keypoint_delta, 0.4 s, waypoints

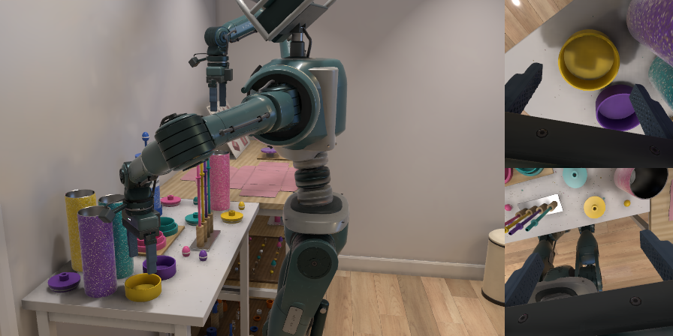R -108 197 1542, 0 100 0, 17 0 99, 110. L -260 499 1056, 0 100 -1, -57 1 82, 100. Base. Camera 587, 0 25 97, 100 0 0

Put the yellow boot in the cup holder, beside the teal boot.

R500500500 L497554498498501500501501502 B500500500
